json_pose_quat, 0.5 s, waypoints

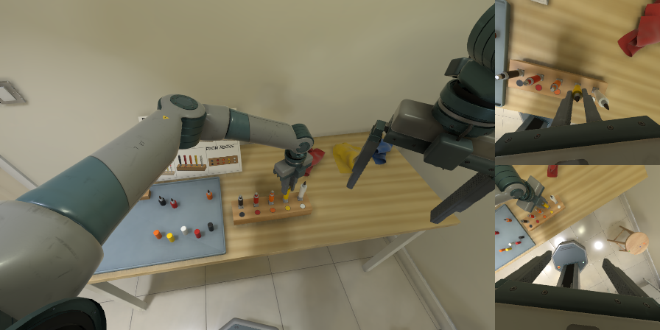R 394 -201 488, -1 0 -100, -34 -94 0, 128. L 639 -48 130, 1 -1 -100, 67 -74 2, 24. Base. Camera 135 12 814, 65 13 -75, 19 -98 0
{"right": {"position": [0.394, -0.201, 0.488], "rotation": [0.001, 0.985, -0.174, -0.003], "gripper": 0.128}, "left": {"position": [0.639, -0.048, 0.130], "rotation": [0.007, 0.933, 0.359, 0.004], "gripper": 0.024}, "base": [0.000, 0.000, 0.000]}

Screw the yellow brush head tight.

{"right": {"rotation": [0.002, 0.985, -0.174, -0.002]}, "left": {"position": [0.637, -0.046, 0.130], "rotation": [0.000, 0.960, -0.279, -0.001], "gripper": 0.000}}
